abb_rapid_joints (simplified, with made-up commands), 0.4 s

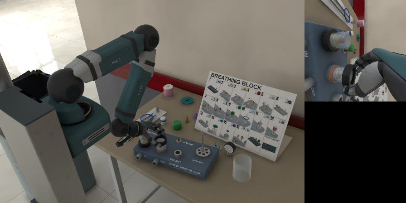R joints 9 76 141 -92 -52, 383 -67 116, 37 -54 -76, 86 51 6, 51, tips 16 14 125, 21 82 125, 4 79 125. Torso joints 871. Base. Camera -354 -816 996, 58 61 -54, 66 -74 -12
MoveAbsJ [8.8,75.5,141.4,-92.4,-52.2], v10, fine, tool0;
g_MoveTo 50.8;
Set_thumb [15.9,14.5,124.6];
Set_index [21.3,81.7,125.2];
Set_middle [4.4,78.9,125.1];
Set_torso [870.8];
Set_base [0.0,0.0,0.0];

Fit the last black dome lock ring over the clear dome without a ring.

MoveAbsJ [8.6,76.1,141.0,-92.6,-52.1], v10, fine, tool0;
g_MoveTo 35.8;
Set_thumb [15.6,19.0,124.2];
Set_index [20.8,77.1,124.7];
Set_middle [4.9,79.2,125.1];
